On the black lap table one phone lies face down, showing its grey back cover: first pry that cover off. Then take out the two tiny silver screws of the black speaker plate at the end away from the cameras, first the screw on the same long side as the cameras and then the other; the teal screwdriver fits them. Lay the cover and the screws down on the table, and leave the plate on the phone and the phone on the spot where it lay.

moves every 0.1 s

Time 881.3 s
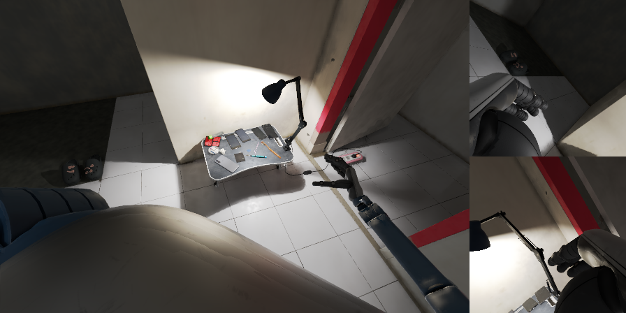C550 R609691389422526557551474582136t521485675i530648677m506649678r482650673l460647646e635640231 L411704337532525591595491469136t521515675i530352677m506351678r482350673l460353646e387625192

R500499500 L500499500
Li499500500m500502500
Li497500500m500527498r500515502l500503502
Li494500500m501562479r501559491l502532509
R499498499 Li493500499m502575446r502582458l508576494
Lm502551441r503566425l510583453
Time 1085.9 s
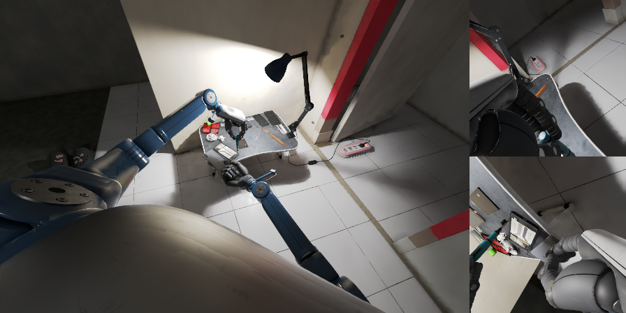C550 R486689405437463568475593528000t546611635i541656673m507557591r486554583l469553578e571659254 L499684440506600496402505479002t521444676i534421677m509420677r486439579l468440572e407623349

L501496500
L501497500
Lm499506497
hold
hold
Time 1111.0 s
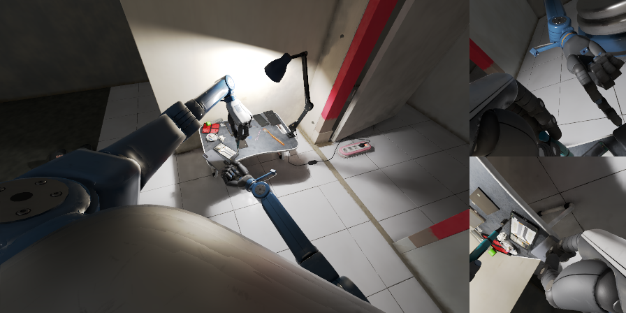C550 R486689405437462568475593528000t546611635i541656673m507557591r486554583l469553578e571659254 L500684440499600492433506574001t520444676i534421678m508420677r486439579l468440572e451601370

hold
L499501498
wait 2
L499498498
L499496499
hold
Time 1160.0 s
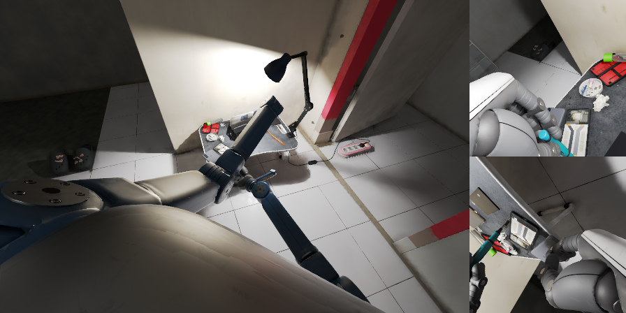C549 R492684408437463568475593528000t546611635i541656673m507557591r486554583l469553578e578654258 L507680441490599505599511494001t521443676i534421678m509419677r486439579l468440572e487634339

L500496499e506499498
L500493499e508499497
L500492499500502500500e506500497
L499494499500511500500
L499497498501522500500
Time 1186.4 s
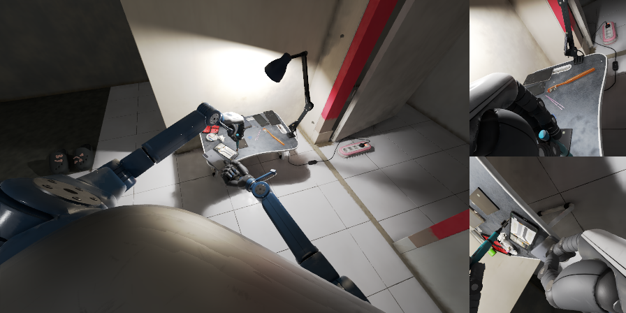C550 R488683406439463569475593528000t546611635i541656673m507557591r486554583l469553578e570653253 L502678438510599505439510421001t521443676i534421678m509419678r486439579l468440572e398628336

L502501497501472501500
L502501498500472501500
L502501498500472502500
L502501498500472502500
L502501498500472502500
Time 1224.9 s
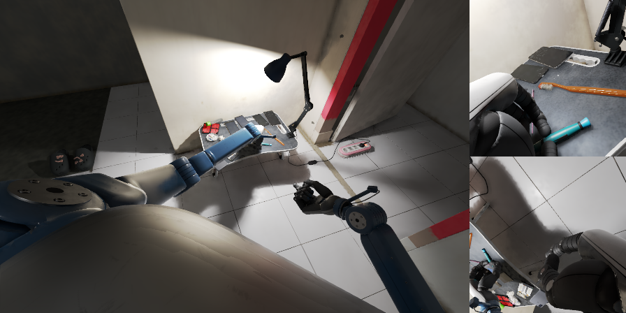C549 R569661364443497582498600503000t546611635i541656673m507557591r486554583l469553578e629647206 L541715463519598507491509401000t525449654i526420657m509436589r486439580l468440572e455635345

L499500499
L499500499
L500498500
L500498500
hold
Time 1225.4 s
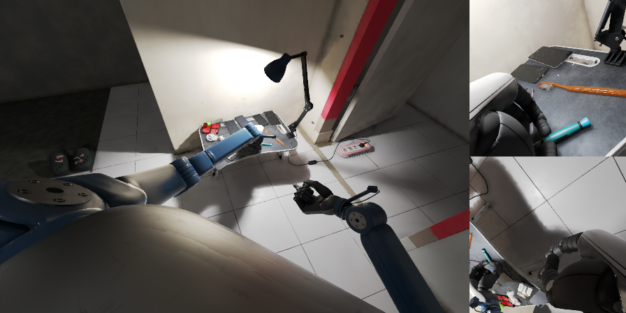C549 R569661364443497582498600503000t546611635i541656673m507557591r486554583l469553578e629647206 L541715463519598507491508401000t524449654i526420657m509436589r486439580l468440572e456635345

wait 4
Lt500498499i500502499
Lt500501500i500499500
hold
Lt500501500i500499500
Lt500501500i500499500
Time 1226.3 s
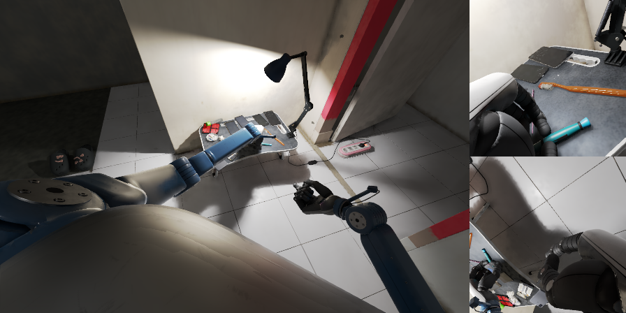C549 R569661364443497582498600503000t546611635i541656673m507557591r486554583l469553578e629647206 L541715463519598507491509401001t524450654i526418657m509436589r486439580l468440572e455635345

Lt500503500i500498500
Li500497500
Lt500501500i499497500m500501506r500501502l501503503
Lm500501508r500503509l500502504
Lm500500508l501502508
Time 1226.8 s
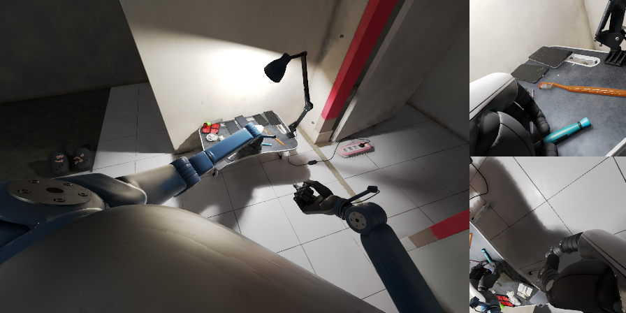C549 R569661364443497582498600503000t546611635i541656673m507557591r486554583l469553578e629647206 L541715463519598507491509401005t524452654i525415657m509437595r486441584l469443575e456635345

Lt500502500i500498499m500498505r500501504l501500505
Lm500500503r500500503l501500502
Li500499500m500500503r500500503l500500502
Lm500500503
Lt500504500i499496500m500500503r500500503l500500502
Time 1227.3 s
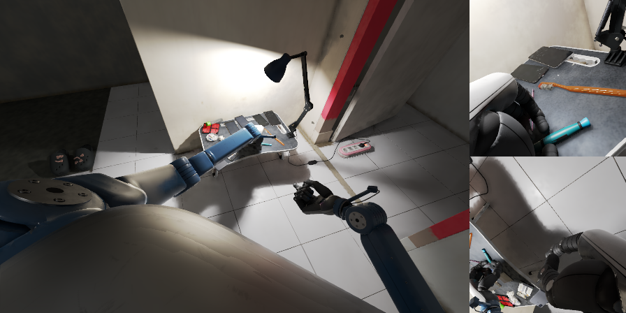C549 R569661364443497582498600503000t546611635i541656673m507557591r486554583l469553578e629647206 L541715463519598507491509401008t524454654i525412657m509437602r486443591l469443582e456635345

Lt500505501i499495500r500500503l501500502
Lm500501502
Lt500502500l501501501
Lm500501502l500501501
Ll500501501
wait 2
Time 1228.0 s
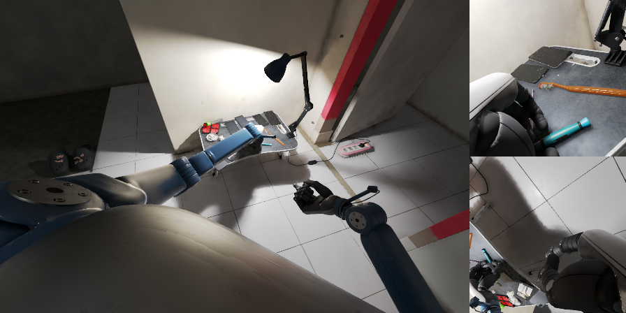C549 R569661364443497582498600503000t546611635i541656673m507557591r486554583l469553578e629647206 L541715463519598507491509401015t524459654i524407657m509438606r486443594l469445585e456635345

L499493499
L499485499t500502500i500499500
L498468499t500505500i500495500
L497455498t499509500i499492499
L493449496501500500500t498510506i498490505
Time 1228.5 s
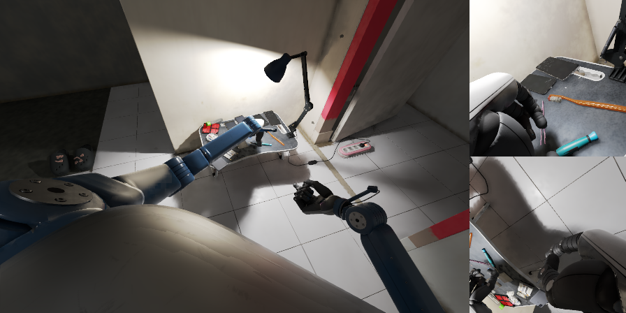C549 R569660364443497582498600503000t546611635i541656673m507557591r486554583l469553578e629647206 L540700462519598508492510401026t524466655i524400657m509438606r486443594l469445585e450635346

L487452492501500501500t496510512i497490512
L477460485503499501500t496509516i498491517e466500497
L467470479505499502500t500506513i500495513
L460481475506499502500t502510509i501495507
L459487473507499502500t502511504i500489503
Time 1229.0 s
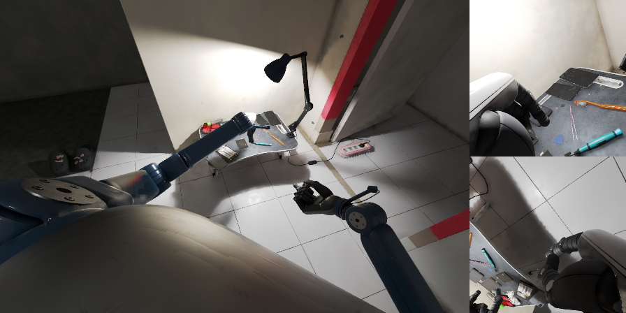C549 R570661364443497582498600503000t546611635i541656673m507557591r486554583l469553578e629647206 L525683453516597519494520402049t522482676i522386677m509438606r486443594l469445585e430637340

L458490472507499503500t501512502i500487502
L457490472507499503500t500511501i500488501
L456490473507499503500t500512500i500490500e453498476
L456491473508499503500t499511500i500490500e453495476
L457491472508499503500t499511500i500489500e455494474
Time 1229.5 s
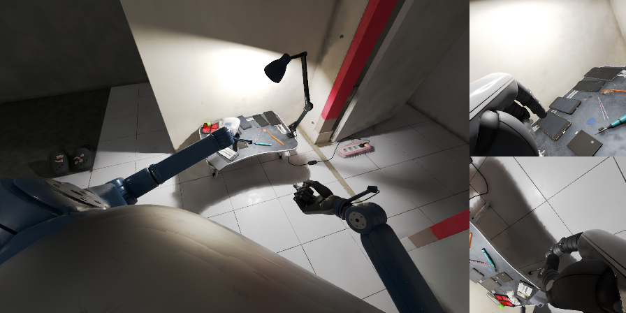C549 R570661364443497582498600503000t546611635i541656673m507557591r486554583l469553578e629647206 L502678438511593535495535407079t522502677i521365678m509438606r486443594l469445585e404638325

L457491472507498503500t499510500i500491500e458493473
L457490473507498503500t500510499i500491499e459490472
L457491473508498503500t500508498i500492498e460488471
L457491472508498503500
L459491474508498503500
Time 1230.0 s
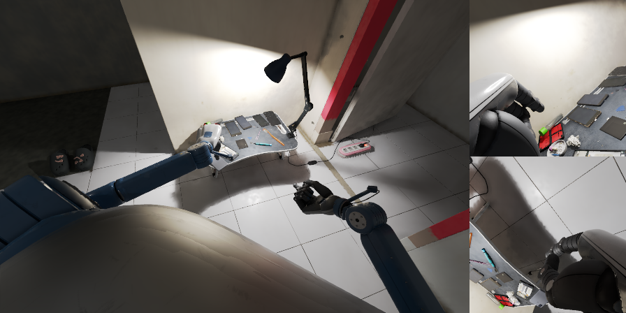C549 R570661364443497582498600503000t546611635i541656673m507557591r486554583l469553578e630647206 L479672424506587549496549413098t521515675i521352676m509438606r486443594l469445585e381632308

L468493480506499503500
L479496486504499502500
L489497493
Le498497502
hold
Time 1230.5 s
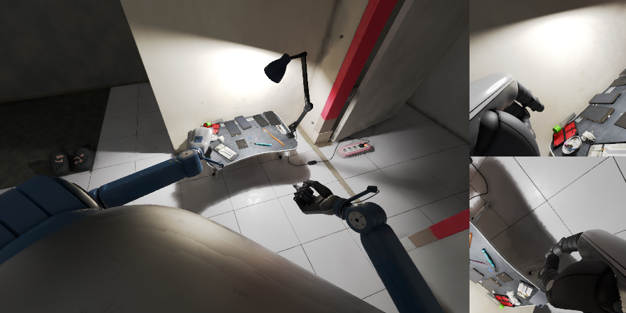C549 R570661364443497582498600503000t546611635i541656673m507557591r486554583l469553578e630648207 L471670420504585553496553416099t521515675i521352676m509438606r486443594l469445585e373628300

hold
L500499500500500501500
hold
L500499499
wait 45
Rt500493509i498499501m500499505r500500501
Rt497466531i495497502m500497527r500495516l500499503
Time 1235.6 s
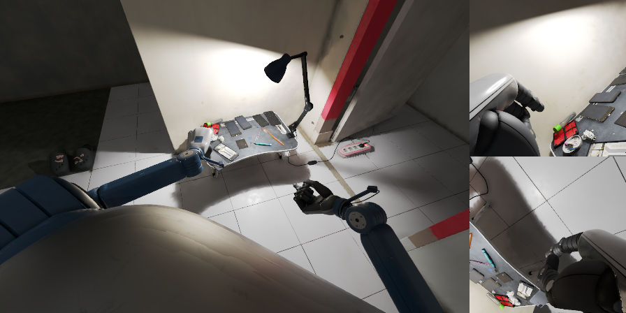C549 R570661364443497582498600503000t546609637i540656673m507557592r486554583l469553578e630648206 L471670420503585553496553415099t521515675i521352676m509438606r486443594l469445585e373628301

Rt487415544i492494503m499531571r498509559l502496533
Rt482400530i492494503m498576577r495551583l498524569
Rt480420507m498588548r492597563l491580565
Rt487455495r497579525l488592528
Rt493480496m500523500r504533501l496556497
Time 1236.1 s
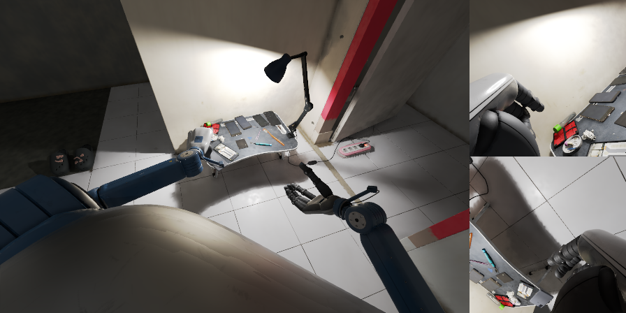C549 R570661364443497582498600503132t524492677i531649677m505642679r480637675l461624655e629648206 L471670420503585553496553415099t521515675i521352676m509438606r486443594l469445585e373628301

Rt498492498r502513497l499522492
Rl501509495
Rl500505497
Rl500502499
Rl501499501
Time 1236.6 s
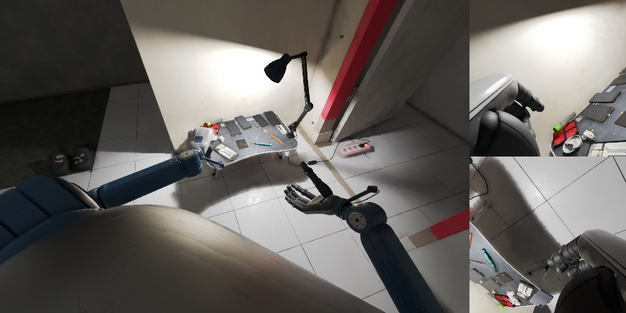C549 R570661364443497582498600503136t522485675i530649677m506649678r482650672l460647646e630648206 L471670420503585553496553415099t521515675i521352676m509438606r486443594l469445585e373628301

Rl501499501
Rl500501500
hold
hold
hold
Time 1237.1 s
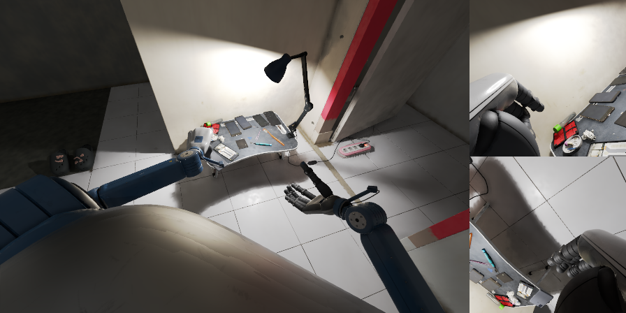C549 R570661364443497582498600503136t522485675i530649677m506649678r482650672l461646646e630648206 L471670420503585553496553415099t521515675i521352676m509438606r486443594l469445585e373628301

hold
hold
hold
hold
hold
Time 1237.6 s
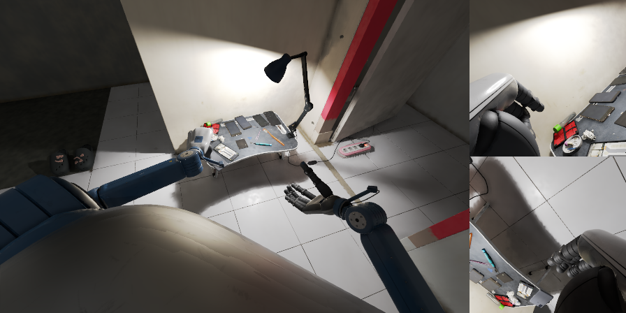C549 R570661364443497582498600503136t522485675i530649677m506649678r482650672l461646646e630648206 L471670420503585553496553415099t521515675i521352676m509438606r486443594l469445585e373628301

done
